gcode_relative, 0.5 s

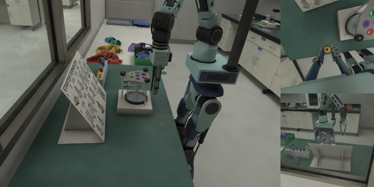R 352 348 215, 1 1 -100, 8 -100 -1, 25. Base. Camera 478 1139 642, -7 -86 -50, -100 4 8

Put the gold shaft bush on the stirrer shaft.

G91 G1 X36.7 Y-107.8 Z42.6 A-0.1 B0.4 C8.7 S0.3
